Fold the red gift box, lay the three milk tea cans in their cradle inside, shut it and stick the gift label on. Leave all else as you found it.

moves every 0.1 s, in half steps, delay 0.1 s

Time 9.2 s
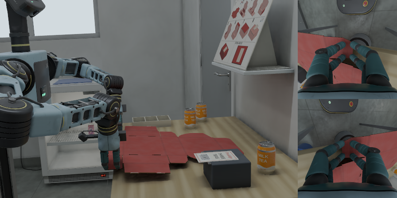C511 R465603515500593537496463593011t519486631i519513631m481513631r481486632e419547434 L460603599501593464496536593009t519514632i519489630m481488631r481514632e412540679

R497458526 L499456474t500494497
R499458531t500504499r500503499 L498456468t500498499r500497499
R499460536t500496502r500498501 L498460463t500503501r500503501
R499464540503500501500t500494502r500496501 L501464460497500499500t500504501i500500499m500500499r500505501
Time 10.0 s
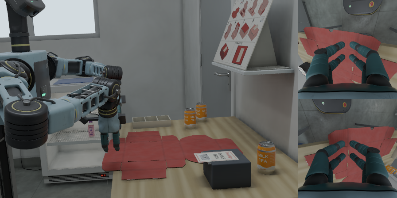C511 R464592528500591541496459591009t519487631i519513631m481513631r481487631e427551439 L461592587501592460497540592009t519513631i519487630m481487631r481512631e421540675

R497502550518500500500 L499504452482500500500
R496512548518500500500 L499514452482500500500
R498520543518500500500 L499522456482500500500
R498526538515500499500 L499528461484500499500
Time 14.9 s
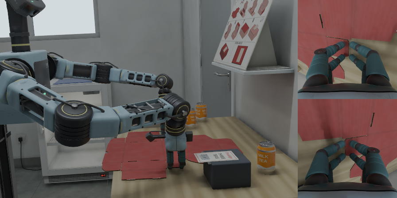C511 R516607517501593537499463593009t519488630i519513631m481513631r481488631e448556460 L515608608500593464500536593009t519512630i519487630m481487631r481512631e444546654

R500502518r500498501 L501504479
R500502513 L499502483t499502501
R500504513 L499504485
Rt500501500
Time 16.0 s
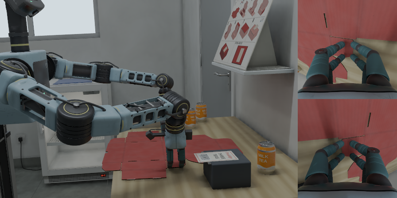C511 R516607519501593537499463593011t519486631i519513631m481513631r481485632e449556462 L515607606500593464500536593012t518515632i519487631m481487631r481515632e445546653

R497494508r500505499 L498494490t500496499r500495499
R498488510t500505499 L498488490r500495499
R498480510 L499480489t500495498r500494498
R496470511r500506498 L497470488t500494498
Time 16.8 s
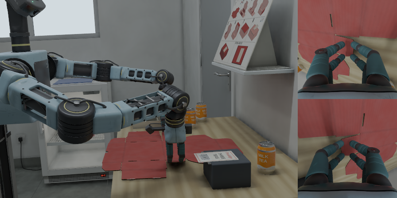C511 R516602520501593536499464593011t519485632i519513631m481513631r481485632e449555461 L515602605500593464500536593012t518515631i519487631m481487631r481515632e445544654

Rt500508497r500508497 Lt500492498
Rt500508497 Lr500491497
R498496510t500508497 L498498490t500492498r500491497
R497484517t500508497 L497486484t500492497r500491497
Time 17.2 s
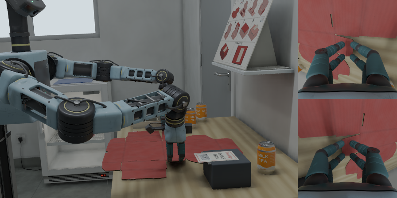C511 R516602520501593536499464593010t519486631i519513631m481513631r481486631e449555461 L515602605500594465500535594011t518514631i519487631m481487631r481514631e445544654

R497470526r500508498 L496472478t500492497r500491497
R497462535t500509497 L495462467
R496460542 L496462460
R496466548504500500500 L495468452496502500500t500493498
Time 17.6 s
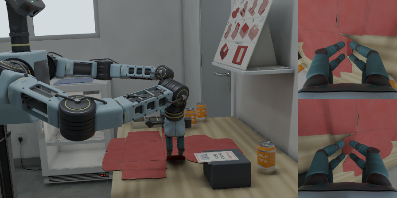C511 R516596523502593536499464593008t519488630i519513631m481513631r481489630e451553462 L515596602500594465500535594008t518511630i519487631m481487631r481511630e445542653

R496476553507500501500 L497476446494502501500
R498484556509500500500t500503500r500502500 L497482442489500501500t500498500r500497500
R498490556512500501500t500499501r500498501 L497488442487500502500t501502502r500500502
R498498556515500499500t500495503r500494503 L497496442485500501500t501505503r500504503
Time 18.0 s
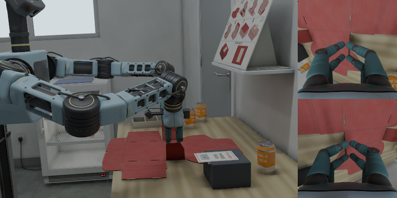C511 R516591532501592540499460592000t519496628i519513631m481513631r481496628e453552466 L515592594500592461500539592001t518504628i519487631m481487631r481504628e447541651

R499504554518500500500t500493503r500492503 L498504444483500501500t501507503r500506503
R500514551518500500500t500492504r500490504 L497514448483500501500t500508503r500507503
R501522548518500500500t500491504r500489504e501516517 L498522450482500500500t500509504r500509503
R500532542515500499500t500490504r500489504 L497532457485500501500t500510504r500510503
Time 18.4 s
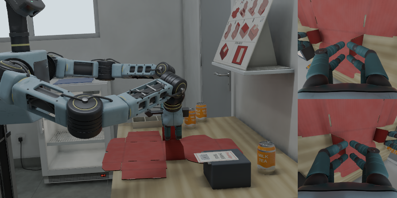C511 R516592541501587549499451587002t519494629i519513631m481513631r481494629e454555470 L515592584500588452501548588003t519506629i519487631m481487631r481506629e448543648

R501540535513500500500t500489504r500488504 L498542463485500501500t500511504r500510503
R502546528509500500500t500487504r500486504 L500546471t500513504r500512504
R502542523r500492502 L499542474t500507501r500508502
R498534519r500501500 L495532480r500501500
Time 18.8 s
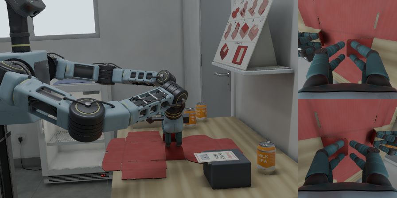C511 R517599546501584554499446584014t519483633i519513631m481513631r481483632e453558472 L516599579499585447500553585014t519517633i519487631m481487631r481516632e449548646

R494528512t500499500r500504499 L492528484r500497499
R495522509 L495522489t500497499r500497499
R496516506t500501499 Lt500496499
Rt500502499 Lt500496499
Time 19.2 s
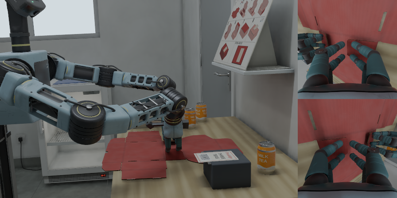C511 R516603548501584554499446584014t518482632i519513631m481513631r481486632e453560474 L515603577500584446500554584012t519515631i519487631m481487631r481514631e449550644

R496498502t500503499 L498498501
R496474495497500499500t500503499 L496474506502500499500
R497450488496500500500 L497450512504500500500
R497432475491500500500t500502500 L497432526509500500500
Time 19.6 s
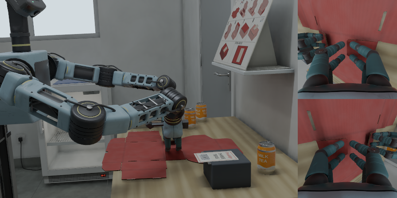C511 R516600547501585553499447585011t518486631i519513631m481513631r481486631e453559473 L515600578500585447500553585010t519513631i519487631m481487631r481513631e449548645

R496426464487500500500 L497424535513500500500
R496420460485500501500 L497418541517500499500
R493420461483500501500 L493420541518500500500
R466440461487500500500 L468440540513500500500
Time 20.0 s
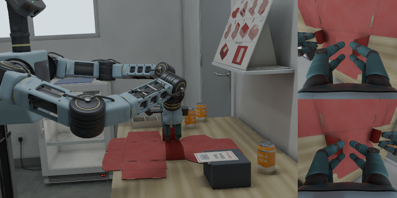C511 R516587541501588547499453588009t518487631i519513631m481513631r481486631e455552470 L515587584500589455500545589010t519513631i519487631m481487631r481513631e449541649

R436466458491500500500e475486443 L436466542509500500500
R405484454494500501500 L409484546
R391492452 L393492549504500500500
R384498451495500503500 L385498552505502502500
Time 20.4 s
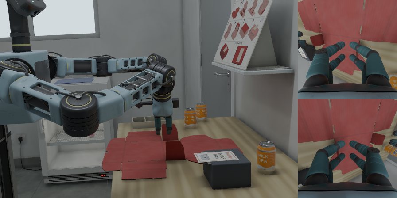C511 R504583534503591542499458591009t518487631i519513631m481513631r481486631e449551458 L503583591501591458500542591010t519513631i519487631m481487631r481513631e440538660

R381506450495498503500 L383504556
R381510450495498503500 L382510554504502503500
R381510450 L381512552504500503500
R381510450495498503500 L383512551505500502500
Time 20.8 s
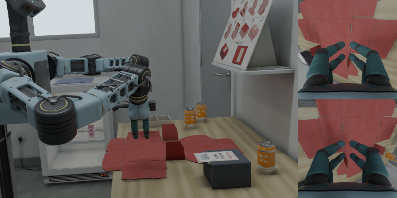C511 R485584526503592540499460592009t518487631i519513631m481513631r481486631e436551445 L484584600501592461500539592010t519513631i519487631m481487631r481513631e425538673

R384510451 L388512549
R397510456 L401512543504502503500
R417508464497500504500 L419512534504502503500
R447506477497500504500 L449508522
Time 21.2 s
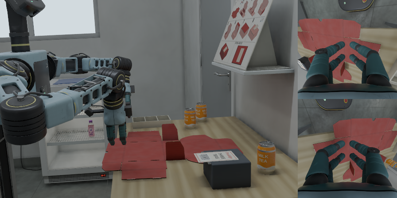C511 R467585518503592538499462592009t518487631i519513631m481513631r481486631e423546435 L467586608501593463500537593010t519513631i519487631m481487631r481513631e410536680

R472504487
L491502504
hold
hold
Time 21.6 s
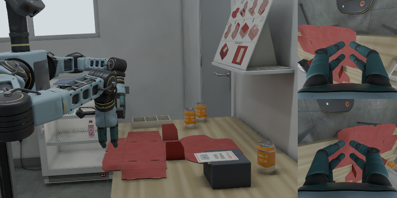C511 R464586516501593537499463593009t518487631i519513631m481513631r481486631e420544433 L464587609500593463500537593010t519513631i519487631m481487631r481513631e407535681

hold
R495544498 L493540499
R491588495500502500500 L492582497500502500500
R491608495 L492602497
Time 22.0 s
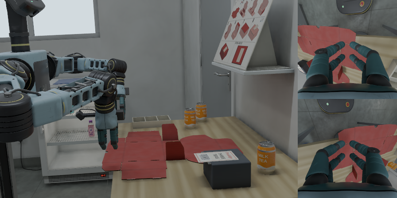C511 R464592516501593537499463593009t518487631i519513631m481513631r481486631e419545433 L464592609500593463501537593010t519513631i519487631m481487631r481513631e407536681

R492598497 L494596496500502500500
R496576500 L495574498
R496556502e502512504 L497554499
R497534504 L496532497
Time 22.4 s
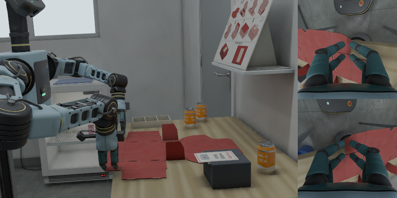C511 R463606516501593538500462593009t518487631i519513631m481513631r481486631e418549434 L463606609499593463501537593010t519513631i519487631m481487631r481513631e408540680

R498516505 L497516495
R499508512 L498504490
R499504516 L499502483e515500495
R500504518r500495502 L499502483
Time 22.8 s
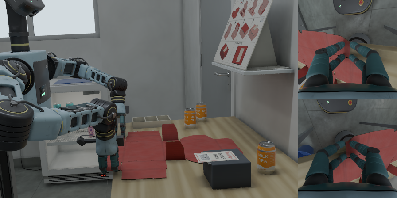C511 R463608517502593537500463593009t518487631i519513631m481513631r481491629e419550434 L463608607500593463501537593010t519513631i519487631m481487631r481512631e409541679

R500502518r500494503 L499502483r500502501
R499504516r500494503 L499502485
R500504513r500494503
R499506512t500503499 L499504489t500499500
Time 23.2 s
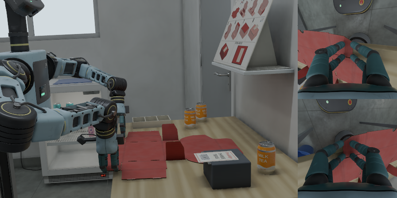C511 R463607519502593536500464593012t518484632i519513631m481513631r481487630e420551435 L463607606500593464501536593012t519515631i519487631m481487631r481516631e411540679

Rr500496503 Lt500498500r500497500
Rt500505498 Lr500496500
Rt500506498 Lt500497500r500495500
Rt500506498
Rt500506498r500497503 Lt500496499r500494499
R500506509t500507498 L498504492r500493499
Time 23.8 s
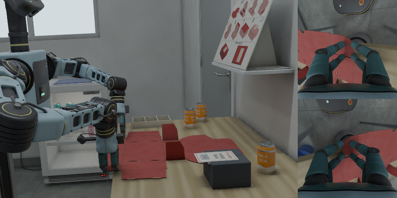C511 R463607519503593536500464593011t518485631i519513631m481513631r481486631e420551435 L463607606500594465501535594012t519515632i519487631m481487631r481516632e411540679

R499502507 L498500492t500495499r500492499
R499496507r500498502 L498494492r500492498
R499490507 L498486492t500494498r500492498
R498482510 L498478492
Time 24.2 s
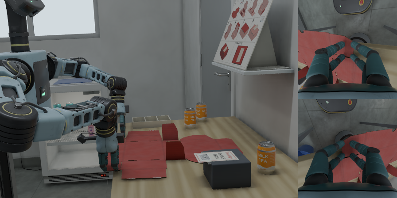C511 R463607519502593536500464593010t519486631i519513631m481513631r481485633e420551435 L463607605500593464501536593010t519513632i519487631m481487631r481514632e411540679

R498474510r500500501 L498470492r500493497
R495472509t500506498i500501500r500501500 L496472491r500493497
Rt500507498r500502499
Ri500503501r500503499
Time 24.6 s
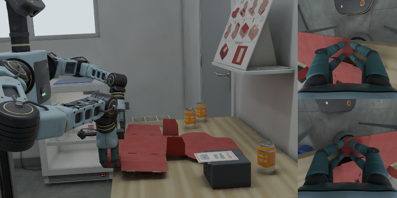C511 R463603520501593537500463593010t519484632i519510630m481513631r481484633e421550435 L463602605499593464501536593010t519514632i519487631m481487631r481514632e411539679

Rt500509497r500503498 Lt499495498r500492496
Ri500504502
Rt500510496i500505502r500504498 Lr500491496
Rr500504498
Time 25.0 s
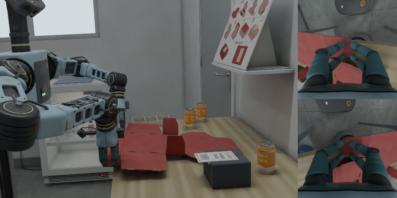C511 R463603520501593537500463593010t519485632i519511630m481514631r481485632e421550435 L463602604499593464501536593010t518514632i519488631m481487631r481515631e411539679

Rt500510496i500506502m500499500r500504498 Lt500494497
Rt500511496r500505498 Lr500490496
Rr500505498
R497502504499500498500i500506503 L498504496502500499500
R499506503497500499500t500511496i500506503r500505498 L499508498504500498500i500498501r500489496
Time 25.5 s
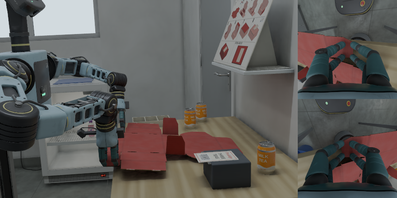C511 R463603520501593537500463593010t519486632i519512630m481513631r481485632e421550435 L463602605499593464501536593010t518514631i519488631m481487631r481515632e411539679

R498510501496500500500i500506503r500505498 L498512501504500500500t500493498
R499512498496502500500t500511495i500506502r500499500 L498514501504500500500m500500499r500489495
R499510498496502500500i500506502r500498501 L498512501506500499500r500489495
R498508501496502500500r500497501 L497508499m500501499
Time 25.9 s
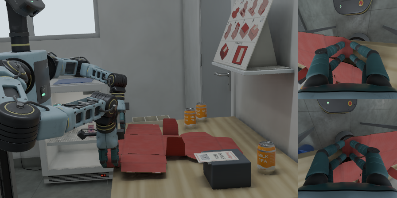C511 R463605519501594534500466594010t519488631i519514632m481513631r481489630e421551436 L463604605499594466501534594010t518513631i519487631m481487631r481513631e412540679

Ri500504501 Lr500490496
R499500503497500499500t500507497i500502500 L496502497502500499500m500500501r500501501
Lt501494497r500507503
Rt500506498i500501500 Lr500508503
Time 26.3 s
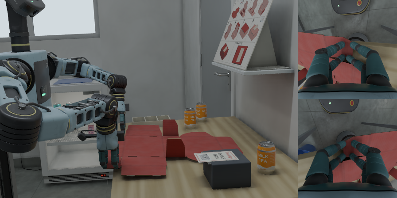C511 R463606519501595533500467595010t519490630i519516632m481513631r481487631e422551436 L463605606500595468501532595010t518513631i519487631m481487631r481505627e412540679

Rt500505499i500499500 L498498496i500499500
Lr500503501
Rt500504499i500499500
Ri500498499
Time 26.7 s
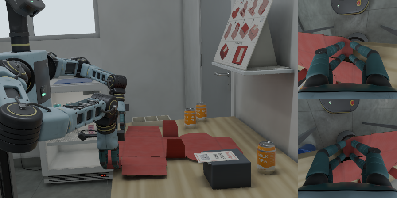C511 R463606519502595532499468595010t519489631i519516632m481513631r481487631e422551436 L463605606500595469501531595010t519513631i519486631m481487631r481512630e412540679

Rt500504498 Lt499494498
R496500502498502501500t500504498i500498499 L498500496503500501500
R496502502492500502500t500503498 L498500496509500500500t499494499
R496502502487500500500i500498500 L497502499513500500500
